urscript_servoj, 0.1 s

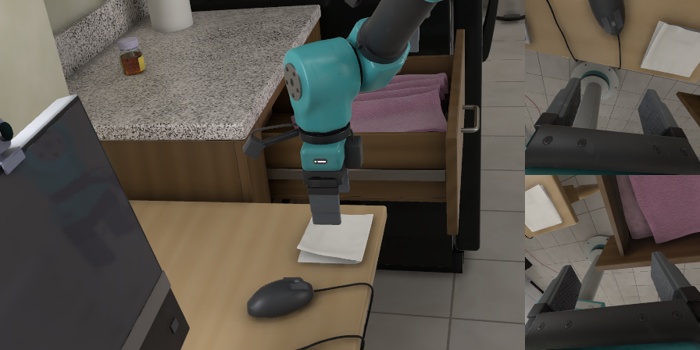R joints 9 34 85 -9 61 -7, 645 -407 984, -1 21 -98, 5 -98 -21, 94. L joints -23 45 100 -26 46 55, 627 42 922, 0 0 -100, 20 -98 0, 78. Camera 273 873 1452, 43 -77 -47, -90 -42 -13
servoj([0.1545, 0.5962, 1.4794, -0.1570, 1.0628, -0.1299]) # right
rq_move(0) # right
servoj([-0.4080, 0.7921, 1.7369, -0.4545, 0.8092, 0.9594]) # left
rq_move(44) # left

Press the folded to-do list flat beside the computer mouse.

servoj([0.1542, 0.5955, 1.4806, -0.1579, 1.0618, -0.1290]) # right
servoj([-0.4070, 0.7877, 1.7410, -0.4516, 0.8152, 0.9562]) # left
rq_move(0) # left
